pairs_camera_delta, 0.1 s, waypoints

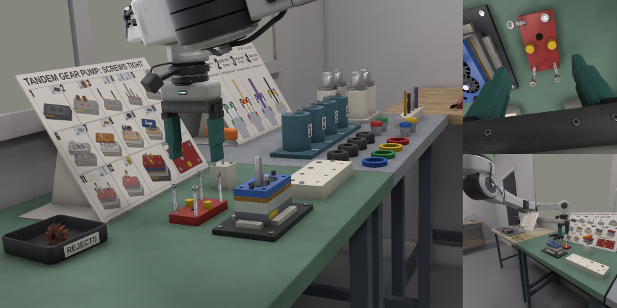R -62 -3 1033, 7 98 21, -87 -5 49, 75. Base. Camera 1169, -6 -98 -21

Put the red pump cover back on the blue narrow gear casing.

position x=+0 y=+14 z=+4 rotation rx=+0.1 ry=-0.1 rz=+0.3 | base forward=+0 left=+0 turn_left=+0.0
